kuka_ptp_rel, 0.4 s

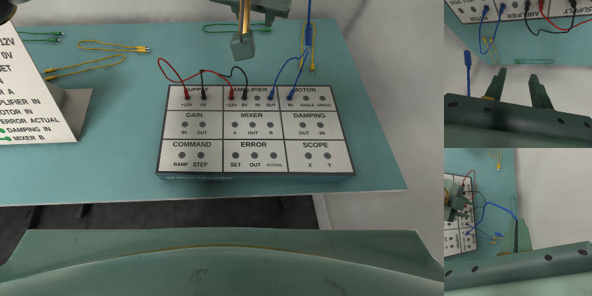R joints 143 29 -80 75 139 -105 161, 565 -105 572, 53 38 -76, 77 17 62, 3. L joints 107 11 -78 109 97 -113 112, 517 -58 289, 58 -21 -79, 34 94 1, 40. Torso joints 220. Base. Head 0 66. Camera 176 -2 499, 41 0 -91, 0 -100 0

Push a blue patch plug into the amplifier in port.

R: PTP_REL {A1 0.18, A2 0.40, A3 0.05, A4 0.53, A5 0.15, A6 -0.03, A7 0.22}
R: GRIP(0.3)
L: PTP_REL {A1 0.27, A2 -0.22, A3 -0.11, A4 0.13, A5 0.21, A6 -0.20, A7 0.45}
